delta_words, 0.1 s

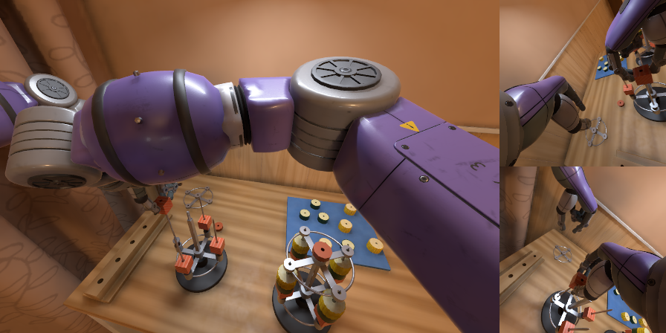R -192 286 282, 2 100 4, 17 -4 98, 23, tips 16 28 124, 24 66 126, 6 66 125, -10 43 56. L -261 272 409, 10 99 13, -92 14 -36, 10, tips 15 -29 124, 15 -65 125, 7 -43 74, -10 -40 66. Base. Camera 533, 0 57 82, 100 0 0

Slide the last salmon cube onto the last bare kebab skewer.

R down 4 close 15t500509498i499495499m500496499r500500500 L open 1t500501501i500500500m500500500r500500499 B500500500
